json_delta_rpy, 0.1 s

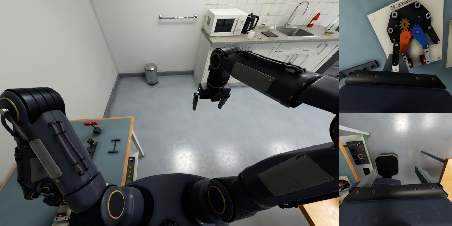R 394 -207 370, 0 0 -100, 0 -100 0, 110. L 150 452 71, 0 1 -100, -91 42 0, 15. Base. Camera 48 -6 775, 62 -5 -78, -8 -100 0

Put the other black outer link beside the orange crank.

{"right": {"position": {"x": -0.1, "y": 0.4, "z": 0.1}}, "left": {"position": {"x": 0.8, "y": -1.1, "z": -5.7}, "rotation": {"roll": 0.2, "pitch": 0.2, "yaw": 0.7}, "grip": 0.00}}
